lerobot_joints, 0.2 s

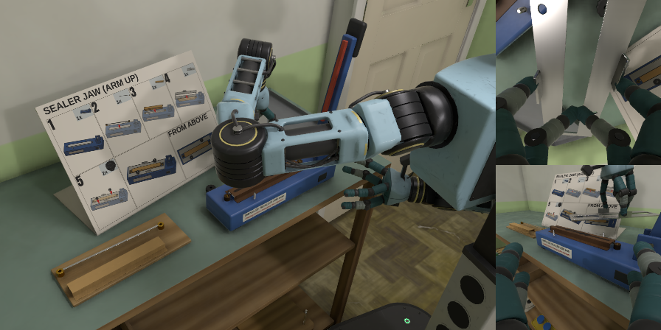R joints -29 11 -65 118 -67 -8 135, 206 196 92, 56 83 -2, 83 -56 1, 112, tips 19 -66 131, 19 66 131, -19 66 131, -19 -66 131. L joints 39 79 -35 117 -99 84 105, 451 343 128, 24 -8 -97, 32 95 0, 80, tips 18 46 131, 19 -50 132, -19 -5 131, -19 4 131. Torso joints 653. Base. Camera -430 750 757, 71 -33 -62, -39 -92 4
{"right_j1.pos": -28.8, "right_j2.pos": 11.0, "right_j3.pos": -65.5, "right_j4.pos": 117.7, "right_j5.pos": -67.3, "right_j6.pos": -8.2, "right_j7.pos": 135.0, "right_grip.pos": 100, "right_thumb_x.pos": 18.6, "right_thumb_y.pos": -65.9, "right_thumb_z.pos": 131.1, "right_index_x.pos": 18.6, "right_index_y.pos": 65.7, "right_index_z.pos": 131.2, "right_middle_x.pos": -18.6, "right_middle_y.pos": 65.7, "right_middle_z.pos": 131.2, "right_ring_x.pos": -18.6, "right_ring_y.pos": -65.8, "right_ring_z.pos": 131.2, "left_j1.pos": 39.1, "left_j2.pos": 79.4, "left_j3.pos": -35.1, "left_j4.pos": 117.5, "left_j5.pos": -99.1, "left_j6.pos": 83.5, "left_j7.pos": 105.1, "left_grip.pos": 71, "left_thumb_x.pos": 18.2, "left_thumb_y.pos": 45.9, "left_thumb_z.pos": 130.8, "left_index_x.pos": 18.6, "left_index_y.pos": -50.1, "left_index_z.pos": 131.8, "left_middle_x.pos": -18.6, "left_middle_y.pos": -5.3, "left_middle_z.pos": 130.7, "left_ring_x.pos": -18.6, "left_ring_y.pos": 4.1, "left_ring_z.pos": 131.0, "t1.pos": 653.2, "forward.pos": 0.0, "left.pos": 0.0, "turn_left.pos": 0.0}

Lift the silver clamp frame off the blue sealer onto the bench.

{"right_j1.pos": -28.9, "right_j2.pos": 11.0, "right_j3.pos": -65.4, "right_j4.pos": 117.7, "right_j5.pos": -67.4, "right_j6.pos": -8.1, "right_j7.pos": 135.1, "right_grip.pos": 100, "right_thumb_x.pos": 18.6, "right_thumb_y.pos": -65.8, "right_thumb_z.pos": 131.2, "right_index_x.pos": 18.6, "right_index_y.pos": 65.7, "right_index_z.pos": 131.2, "right_middle_x.pos": -18.6, "right_middle_y.pos": 65.7, "right_middle_z.pos": 131.2, "right_ring_x.pos": -18.6, "right_ring_y.pos": -65.7, "right_ring_z.pos": 131.2, "left_j1.pos": 41.4, "left_j2.pos": 74.0, "left_j3.pos": -36.0, "left_j4.pos": 115.8, "left_j5.pos": -104.3, "left_j6.pos": 87.3, "left_j7.pos": 114.5, "left_grip.pos": 58, "left_thumb_x.pos": 18.3, "left_thumb_y.pos": 16.4, "left_thumb_z.pos": 127.0, "left_index_x.pos": 17.6, "left_index_y.pos": -5.1, "left_index_z.pos": 123.9, "left_middle_x.pos": -18.6, "left_middle_y.pos": 30.2, "left_middle_z.pos": 103.8, "left_ring_x.pos": -18.6, "left_ring_y.pos": -31.7, "left_ring_z.pos": 103.0, "t1.pos": 653.3, "forward.pos": -0.1, "left.pos": 0.0, "turn_left.pos": 0.0}
